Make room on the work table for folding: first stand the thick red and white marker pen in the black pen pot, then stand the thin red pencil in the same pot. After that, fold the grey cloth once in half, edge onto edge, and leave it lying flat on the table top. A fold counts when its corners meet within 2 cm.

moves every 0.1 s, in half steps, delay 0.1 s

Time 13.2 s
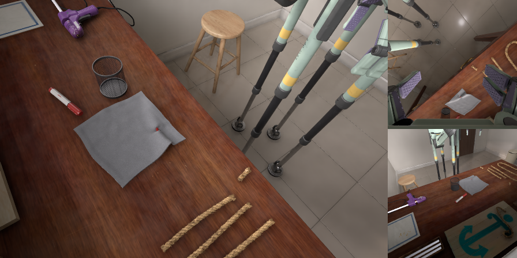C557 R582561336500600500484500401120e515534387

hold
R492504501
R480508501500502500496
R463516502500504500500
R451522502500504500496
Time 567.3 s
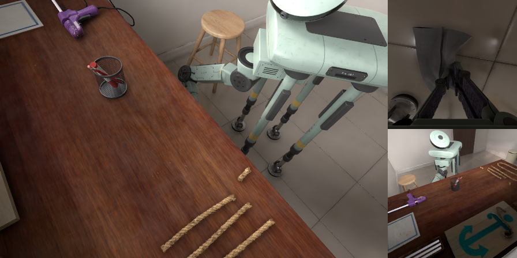C557 R539804395500600501428499569006e514725479

R516456476500478498500
R519456469500474500500e478502462
R520458465500474500500
R524458463500474500500
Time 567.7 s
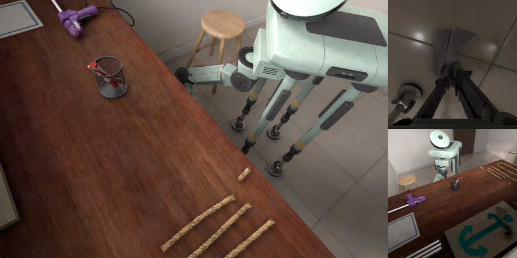C557 R543794389500600501417500556006e509725471

R524462463500476500500
R524468463500476500500
R524472465500476500500
R523478469500474500500
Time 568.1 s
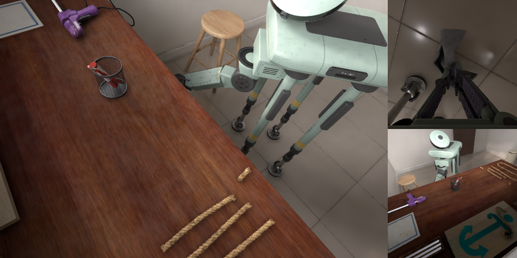C557 R548786381500600501408500540006e505726458

R523482471500474500500
R522486473500474500500
R522486473500474500500e495506455
R522488473500476500500
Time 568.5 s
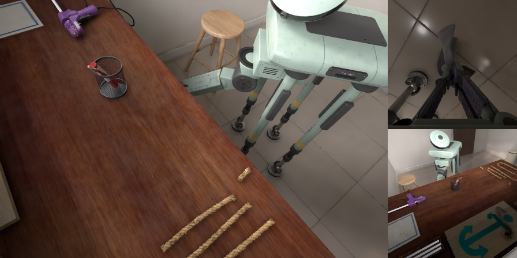C557 R553782375499600501402499521006e503726447

R524490475500476498500
R522490477500474500500
R522492477498474500500
R521492479498476500500
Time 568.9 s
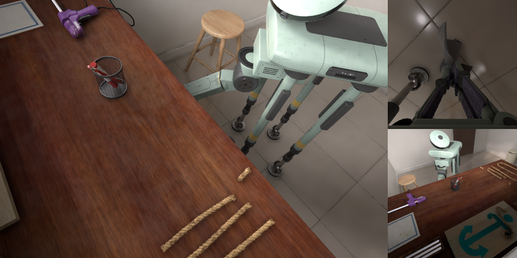C557 R558779369499600501400499502006e502726438

R521494481500476500500
R519496483500476500500
R515498484500480498500
R512498488500486498500
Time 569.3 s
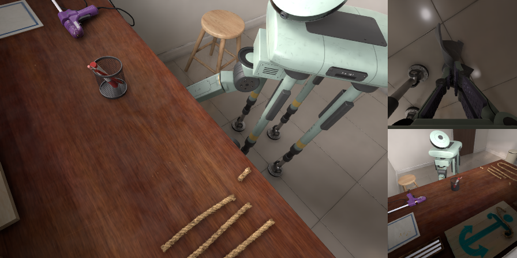C557 R563778365499600501401499484005e501724430

R509500491500490500500
hold
hold
hold
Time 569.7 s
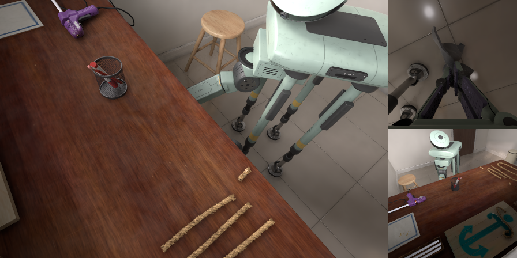C557 R564778364499600501402499478005e501724427

hold
hold
hold
hold
